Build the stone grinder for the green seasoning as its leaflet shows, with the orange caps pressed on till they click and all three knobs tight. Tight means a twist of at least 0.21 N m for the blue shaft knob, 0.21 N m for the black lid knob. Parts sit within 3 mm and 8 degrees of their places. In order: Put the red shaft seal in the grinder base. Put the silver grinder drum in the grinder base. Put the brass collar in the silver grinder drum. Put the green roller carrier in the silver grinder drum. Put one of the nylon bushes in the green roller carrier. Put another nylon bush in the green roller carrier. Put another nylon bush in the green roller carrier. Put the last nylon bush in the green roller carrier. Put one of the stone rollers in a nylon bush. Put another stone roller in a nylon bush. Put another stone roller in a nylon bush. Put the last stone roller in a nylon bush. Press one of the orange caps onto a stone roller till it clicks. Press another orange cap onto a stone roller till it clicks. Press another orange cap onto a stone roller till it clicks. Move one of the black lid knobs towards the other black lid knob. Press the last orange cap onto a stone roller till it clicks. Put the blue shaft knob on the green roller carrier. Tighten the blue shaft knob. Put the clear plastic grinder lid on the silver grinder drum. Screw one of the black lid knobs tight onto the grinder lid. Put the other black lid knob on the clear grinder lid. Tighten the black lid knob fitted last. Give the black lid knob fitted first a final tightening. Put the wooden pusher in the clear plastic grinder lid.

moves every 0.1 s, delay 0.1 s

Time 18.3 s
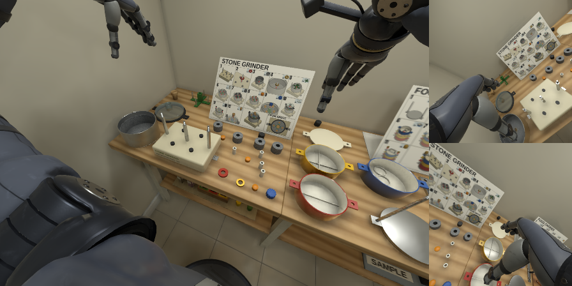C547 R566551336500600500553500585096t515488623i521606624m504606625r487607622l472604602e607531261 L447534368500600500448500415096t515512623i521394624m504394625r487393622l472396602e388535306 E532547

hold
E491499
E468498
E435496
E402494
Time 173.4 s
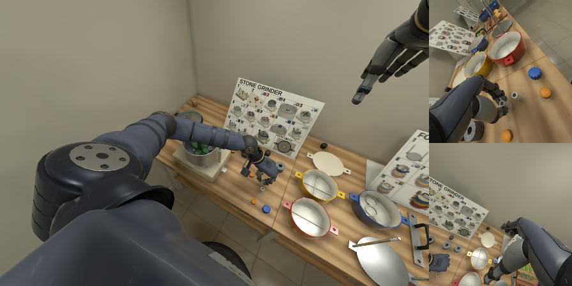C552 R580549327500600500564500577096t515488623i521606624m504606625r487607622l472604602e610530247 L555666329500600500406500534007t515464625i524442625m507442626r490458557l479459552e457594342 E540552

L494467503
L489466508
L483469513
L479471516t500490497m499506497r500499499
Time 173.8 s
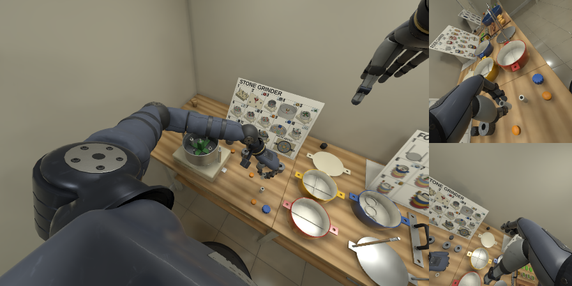C552 R580549327500600500564500577096t515488623i521606624m504606625r487607622l472604602e610530247 L552652331500600500406500534007t515464625i524442625m507442626r490458557l478458552e453587345 E540552

L477472517t500489497
L476472517
L477472517i499505498
L477472517
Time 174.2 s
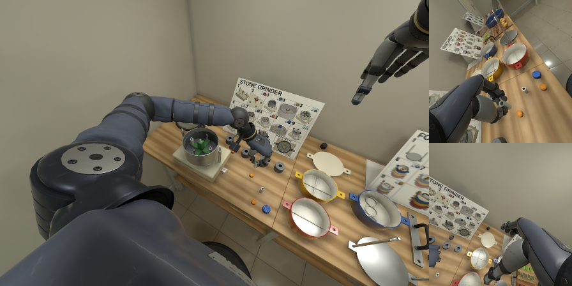C552 R580549327500600500564500577096t515488623i521606624m504606625r487607622l472604602e611530247 L542640338500600500406500534007t515464625i524442625m506443626r490457556l478458551e442580346 E540552

L477472518
L477473518
L476476517
L474481519500501501500
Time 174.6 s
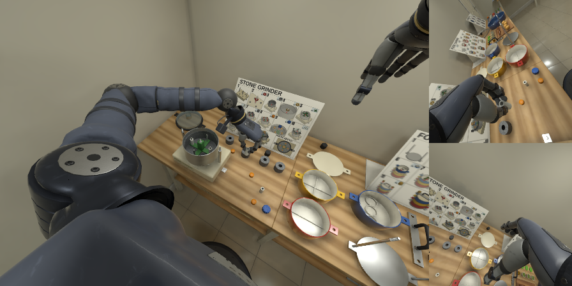C552 R580549327500600500564500577096t515488623i521606624m504606625r487607622l472604602e611530247 L532628345500600500406500534006t515464625i524443625m506443626r490457556l478458551e432573345 E540552

L472488522500504501500
L470495523500507501500
L468499523500508500500
L468500523500508500500
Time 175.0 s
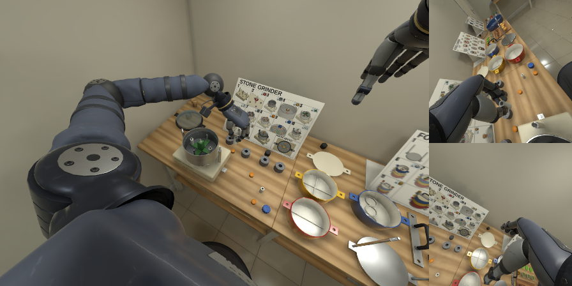C552 R580549327500600500564500577096t515488623i521606624m504606625r487607622l472604602e611530247 L520622355500600500408500539006t515464625i524443625m506443626r490457556l478458551e424568343 E540552

L468500523500507500500
L468501523500507501500e491492497
L467501524500508501500
L468500524500508501500
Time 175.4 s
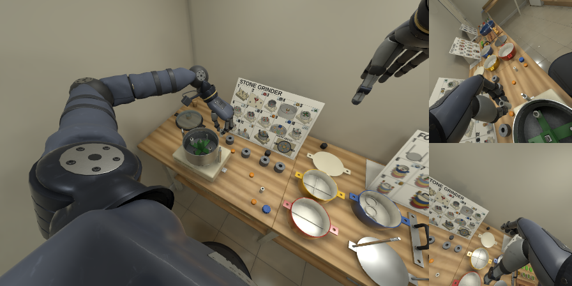C552 R580549327500600500564500577096t515488623i521606624m504606625r487607622l472604602e611530247 L506622365500600500413500549006t515464625i524443625m506443626r490457556l478458551e419565340 E540552

L469502523500507501500
L476507518500506500500
L486516511
L494519504
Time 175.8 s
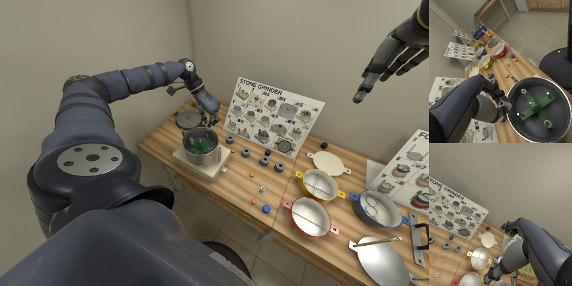C552 R580548327500600500564500577096t515488623i521606624m504606625r487607622l472604602e610529247 L493622374500600500419500558006t515464625i524443625m506443626r490457556l478458551e417564339 E540552

L498516501
L500510500
hold
hold
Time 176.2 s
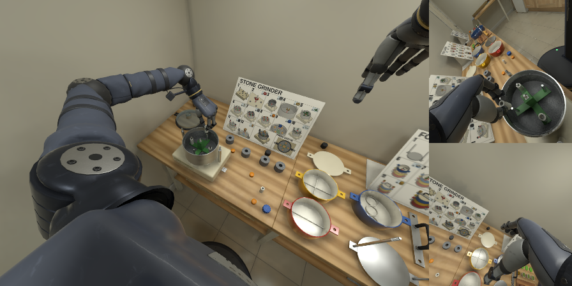C552 R580548327500600500564500577096t515488623i521606624m504606625r487607622l472604602e610529247 L491629375500600500419500559006t515464625i524443625m506443626r490457556l478458551e418566340 E540552

hold
L500501500
L499503500501501499500
L499505500501501498500
L499505500501500498500
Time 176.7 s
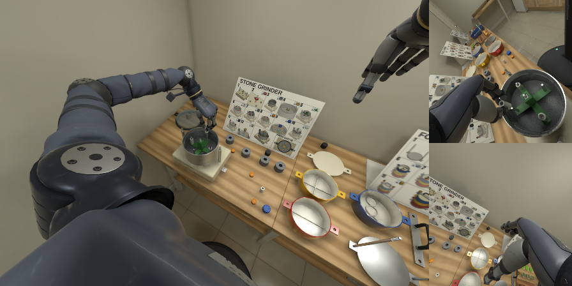C552 R580548327500600500564500577096t515488623i521606624m504606625r487607622l472604602e610529247 L491630375500600501419500559006t515464625i524443625m506443626r490457556l478458551e418566340 E540552

L499505501500500498500
L499504501500500497500
L499505500
L499505500
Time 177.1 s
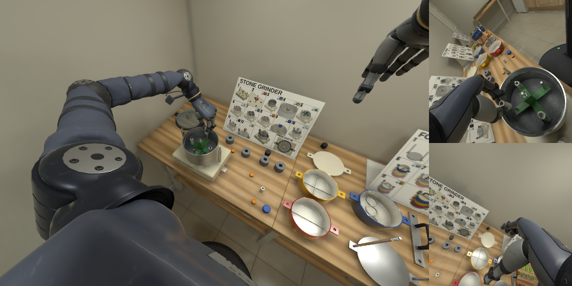C552 R580548327500600500564500577096t515488623i521606624m504606625r487607622l472604602e610529247 L491632376504600501420502559006t515464625i524443625m506443626r490457556l478458551e418567339 E540552

L499505500
L500505499
L500505499
L500505500
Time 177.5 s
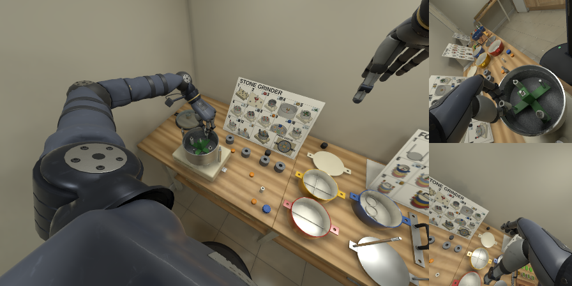C552 R580548327500600500564500577096t515488623i521606624m504606625r487607622l472604602e610529247 L490634376504600501419503559006t515464625i524443625m506443626r490457556l478458551e417568339 E540552

L500506500
L500506499
L500505500
L500505500
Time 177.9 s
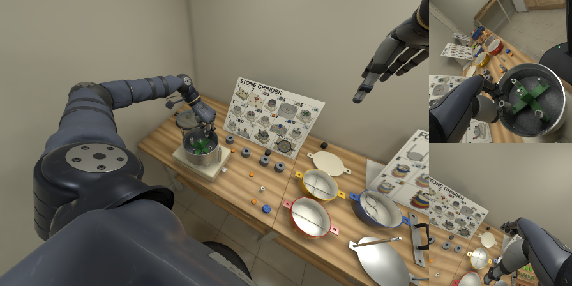C552 R580548327500600500564500577096t515488623i521606624m504606625r487607622l472604602e610529247 L490637376504600502420503559006t515464625i524443625m506443626r490457556l478458551e418569339 E540552

L500505500
L500505500
L500505500
L500505499
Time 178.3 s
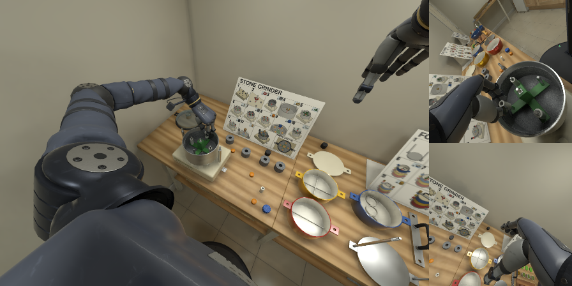C552 R580548327500600500564500577096t515488623i521606624m504606625r487607622l472604602e610529247 L491639376504600501420503559006t515464625i524443625m506443626r490457556l478458551e419569339 E540552

L500505499t500488496i499504499l500500499
L500505500
L499506500
L500506500
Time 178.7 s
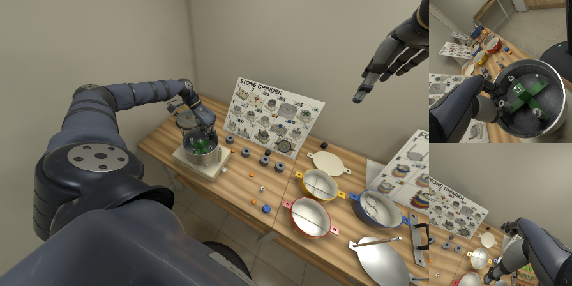C552 R580548327500600500564500577096t515488623i521606624m504606625r487607622l472604602e610529247 L491642376504600501420503559006t515464624i524442625m506442626r490457556l478458551e419571339 E540552

L500505499
L500505499
L500504500
hold
